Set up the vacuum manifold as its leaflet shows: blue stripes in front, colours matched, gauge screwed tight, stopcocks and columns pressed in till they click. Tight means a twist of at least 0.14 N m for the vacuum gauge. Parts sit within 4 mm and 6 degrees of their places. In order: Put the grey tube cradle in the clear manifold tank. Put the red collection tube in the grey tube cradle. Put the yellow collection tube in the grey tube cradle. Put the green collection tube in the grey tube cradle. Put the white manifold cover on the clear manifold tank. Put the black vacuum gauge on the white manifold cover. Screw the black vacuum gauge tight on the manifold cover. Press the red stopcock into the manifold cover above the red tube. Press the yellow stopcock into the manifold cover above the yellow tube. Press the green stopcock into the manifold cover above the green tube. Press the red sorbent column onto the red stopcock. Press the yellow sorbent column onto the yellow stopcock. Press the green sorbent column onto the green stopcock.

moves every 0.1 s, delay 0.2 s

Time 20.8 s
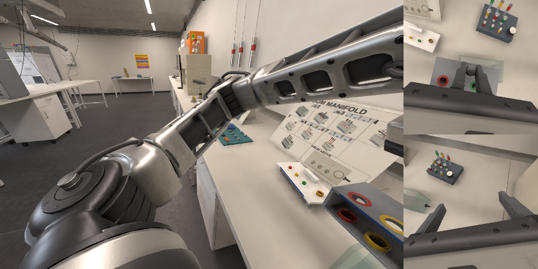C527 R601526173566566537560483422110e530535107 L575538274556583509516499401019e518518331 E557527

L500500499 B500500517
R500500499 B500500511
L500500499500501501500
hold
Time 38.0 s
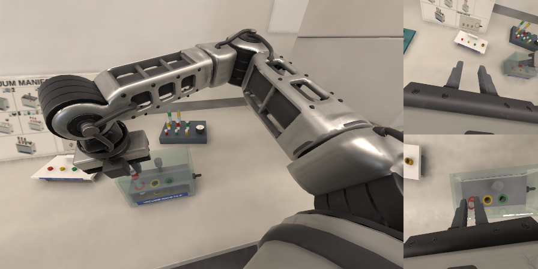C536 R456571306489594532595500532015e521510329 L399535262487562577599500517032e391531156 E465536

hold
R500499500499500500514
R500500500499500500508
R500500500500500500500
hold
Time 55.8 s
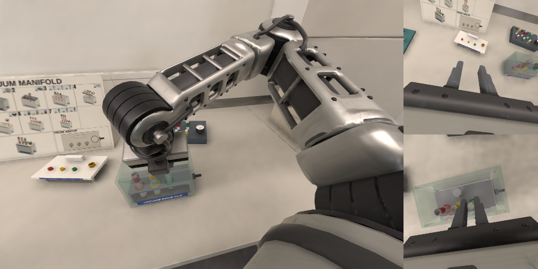C536 R476570310491590543598500519015e536506331 L399535262487562577599500517032e391531156 E465536

hold
hold
R500500500499500500514
R500500501499500500508
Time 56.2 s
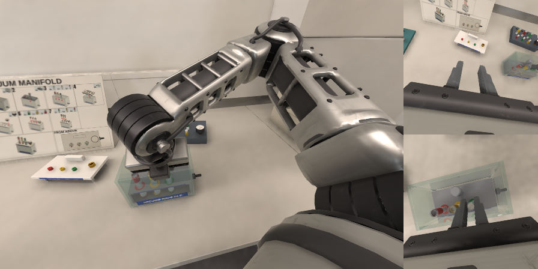C536 R476572310491590543598500519015e535506331 L399535262487562577599500517032e391531156 E465536

hold
R500500500
R500498499
R501491495
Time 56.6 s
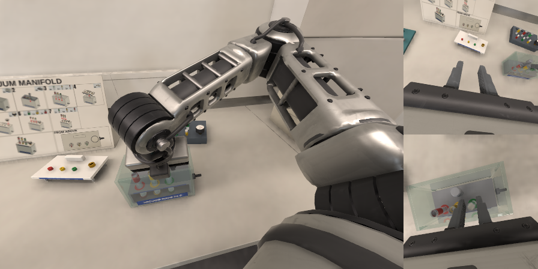C536 R476572310491590543598501519023e536506331 L399535262487562578599500517032e391531156 E465536

R501482492
R497477492501497500500
R491477495502494500500
R482481501504489501500
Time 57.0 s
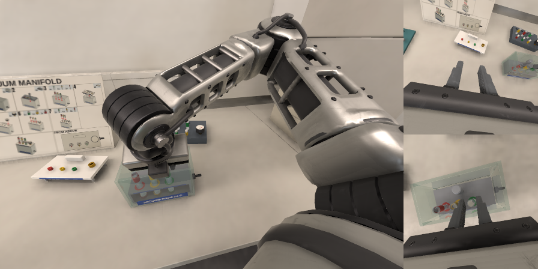C536 R476568308491590543598501519023e536504330 L399535262487562578599500517032e391531156 E465536

R474486506505485502500
R469490510505483502500
R468492511505482502517
R467495512505482503500
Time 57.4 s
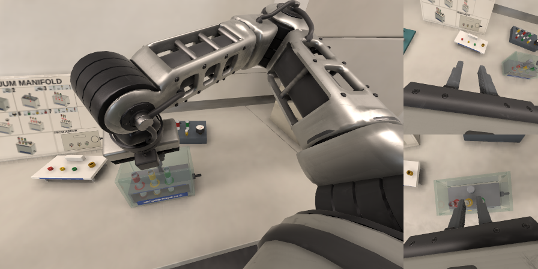C536 R469560308483588545594500534023e534501329 L399535262487562578599500517032e391531156 E465536

R467498513504483504500e497505502
R467501514504483504500
R467503514504483504500
R466505514504483504500
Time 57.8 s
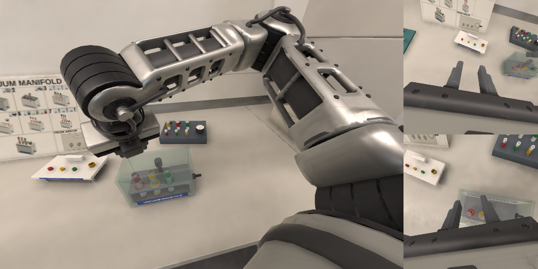C536 R455558314468584545582501557040e532503329 L399535262487562578599500517032e391531156 E465536

R465507515504482505500
R464509515504482505500
R465510515503483505500
R464512513503483505500e493515503
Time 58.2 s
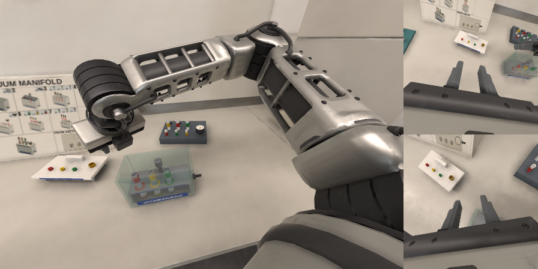C536 R440560320453579539564501577040e530509331 L399536262487562577599500517032e391531156 E465536

R464513513502483505500
R463514513502482506500
R463515512501482506500
R464517511501483506500
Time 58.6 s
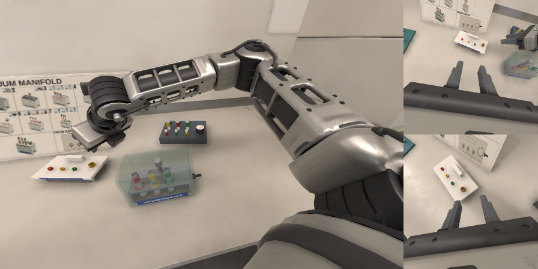C536 R425564326439574529543500590040e526515333 L399535262487562577599500517032e391531156 E465536

R464517510501483506500
R467516510501483506500
R471515509501485505500
R477513506501491503500
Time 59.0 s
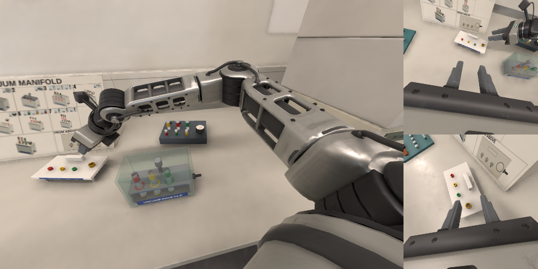C536 R409571331428568512518501598040e520525333 L399535262486562577599500517032e391531156 E465536

R482511503500496502500
R490506501
hold
R500500500
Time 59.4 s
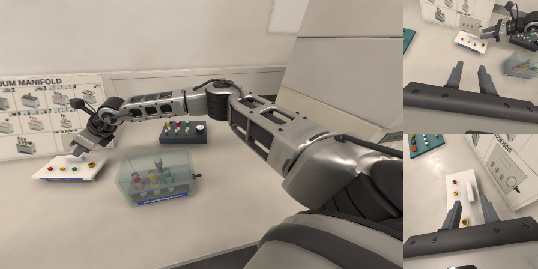C536 R399577334424564502503500600040e512533330 L399535262487562577599500517032e391531156 E465536

hold
R499501500
R493507500
R486513499
R483516500
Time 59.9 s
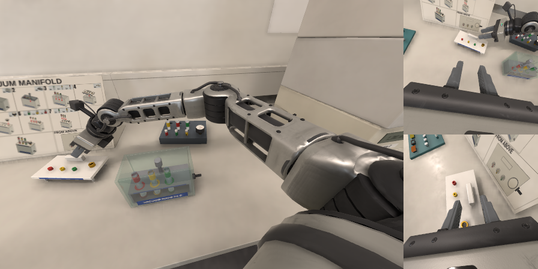C536 R398578334423564502503500600040e512534330 L399535262487562578599500517032e391531156 E465536

R483514500
R484513501
R487511500
R493507500
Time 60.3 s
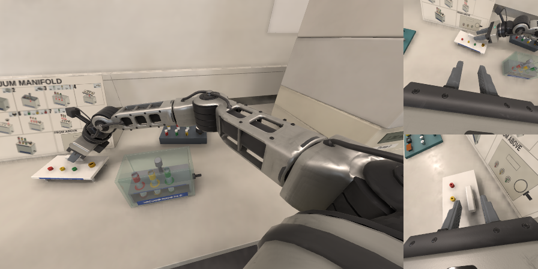C536 R391584334423564502503500600040e505539326 L399535262487562577599500517032e391531156 E465536

R497502500501500500500
hold
R500500500
hold
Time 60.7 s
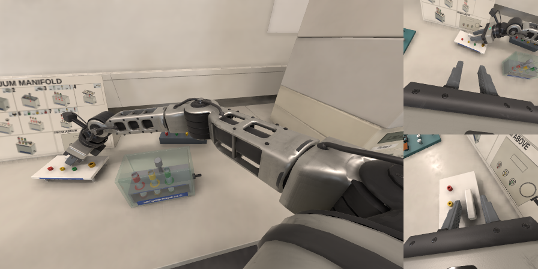C536 R387587334423564502503500600040e500542323 L399535262487562577599500517032e391531156 E465536

R501500500500500500460
R500500500
hold
hold
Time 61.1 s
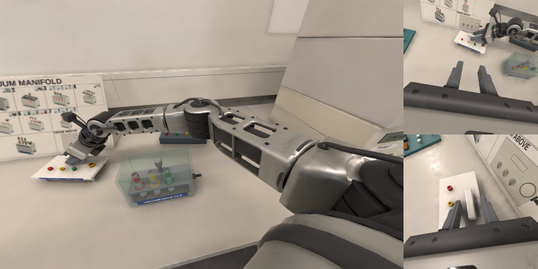C536 R388587334423564502502500600022e500541323 L399535262487562578599500517032e391531156 E465536

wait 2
R501489500
R503477499
R512466498500499500500
R524463496500498500500
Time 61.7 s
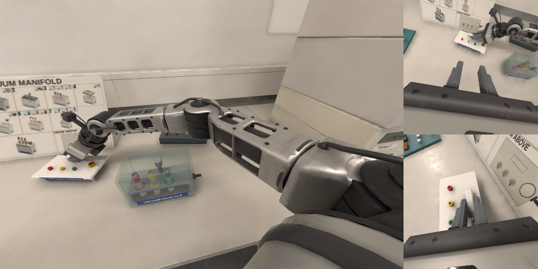C536 R388586334424564502502500600014e501541323 L399535262487562577599500517032e391531156 E465536

R533460494500497500500e536472519
R537460493499497500500e538472517 Le500500500
R539461492499497500500
R542464491499496500500
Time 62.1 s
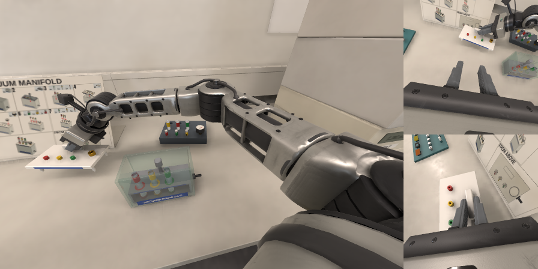C536 R397571332424565501500499600014e511531329 L399536262487562578599500517032e391531156 E465536

R544465491500495500500
R546470490500495500500
R548475489500495500500
R551480488499494500500
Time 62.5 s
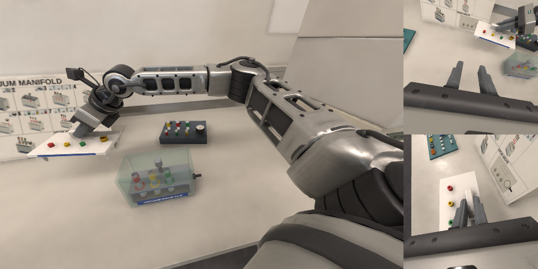C536 R414555329424565496495499600014e528522334 L399535262487562578599500517032e391531156 E465536

R553485487499494500500
R553490488500494500500
R554497488500495500500
R554503489e553506488
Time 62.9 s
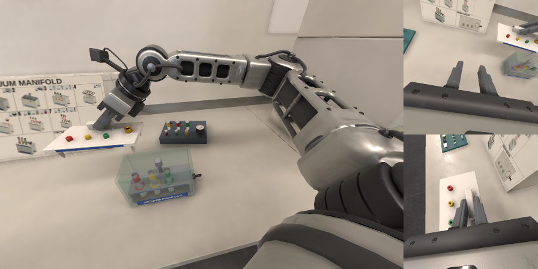C536 R436547324424564490487500599014e549520335 L399536262487562578599500517032e391531156 E465536

R550508491499498500500
R543511492499497500500
R528515495
R514516497
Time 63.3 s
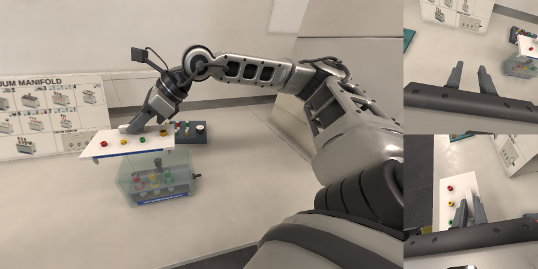C536 R458547319424564487482499598014e571523331 L399535262487562578599500517032e391531156 E465536

R505511499
hold
hold
hold
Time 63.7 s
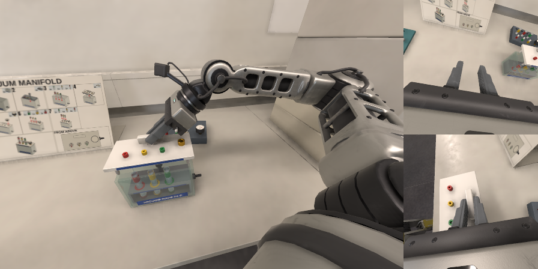C536 R466553317425564485480500598014e579527327 L399535262487562578599500517032e391531156 E465536

R500504500
R500508500
R500510500
R500509500
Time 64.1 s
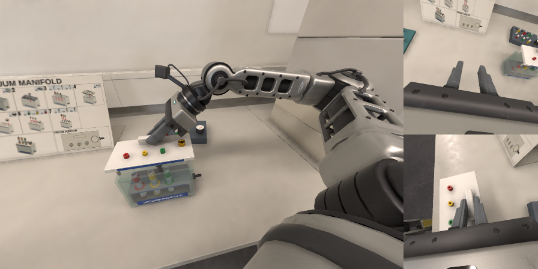C536 R466554318425564485480500598014e579527327 L399535262487562578599500517032e391531156 E465536

R500510500
R501511500
R501511500
R500510500
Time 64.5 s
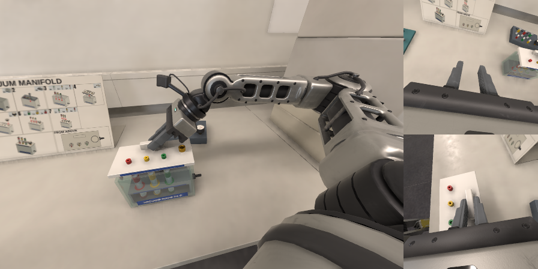C536 R466559318425564485480500598014e579529327 L399535262487562578599500517032e391531156 E465536

R500506500
hold
hold
R500500500500500500516
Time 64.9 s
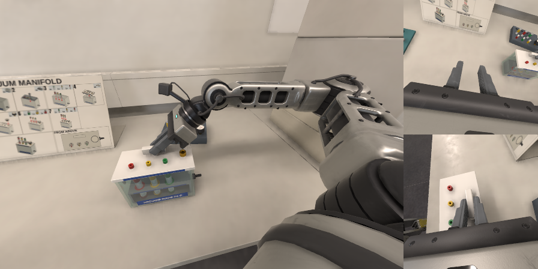C536 R466562318425564485480500598014e580530327 L399535262487562577599500517032e391531156 E465536

hold
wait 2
R501499500
R508493501
R516487503
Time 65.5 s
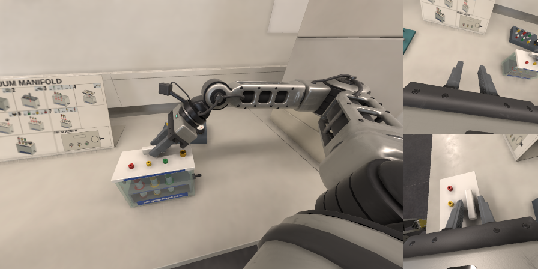C536 R466562318425564485480500598030e580530327 L399535262487562578599500517032e391531156 E465536

R522485508501500498500
R524487514501499494500
R524491523502499488500
R524496531503499484500
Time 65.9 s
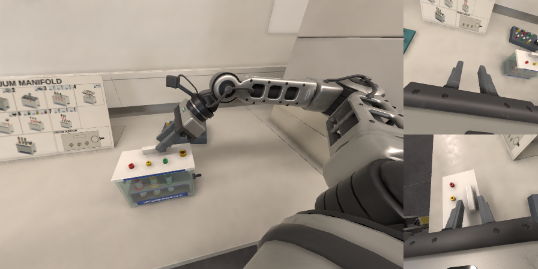C536 R472558319426565486480499598030e585530324 L399535262487562578599500517032e391531156 E465536

R522500537504499482500
R520502541504499482532e483488509
R517505545505499482500
R515507547505499481500
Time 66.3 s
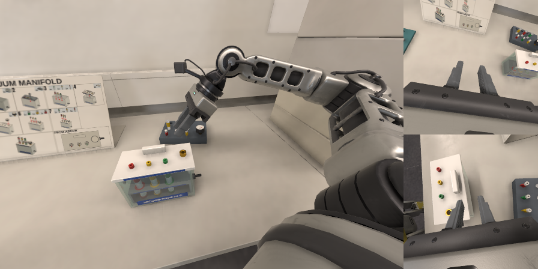C536 R483556332441580487479500598030e584528324 L399535262487562578599500517032e391531156 E465536

R514510548504499481500
R514513547505499481500
R514517545505499481500
R514520542505499482500
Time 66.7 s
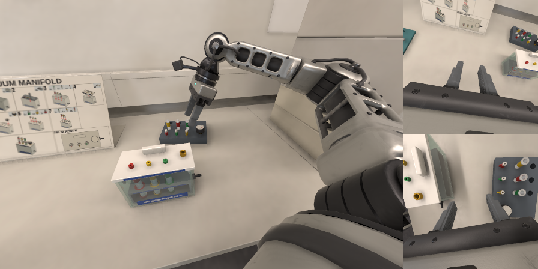C536 R490558351464593491477500597062e574523329 L399535262486562578599500517032e391531156 E465536

R514521538505499482500
R512520532505499484500
R508519522504499489500
R504518512
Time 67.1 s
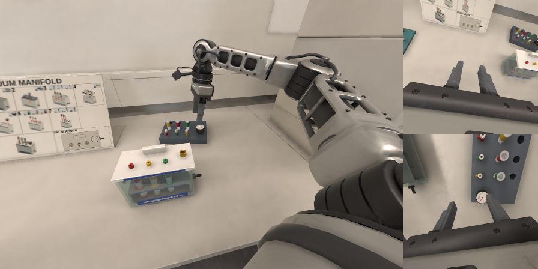C536 R496565369490599496475501597062e562522333 L399535262486562577599500517032e391531156 E465536

R501511505
hold
hold
hold
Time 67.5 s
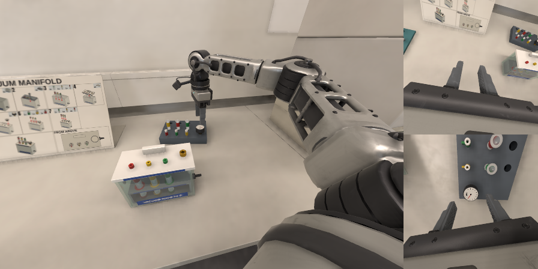C536 R498572375500600499474500597062e558523335 L399535262487562577599500517032e391531156 E465536

R500509501501500499500e500500500
R499519501e500502500
R499524500
R500524500
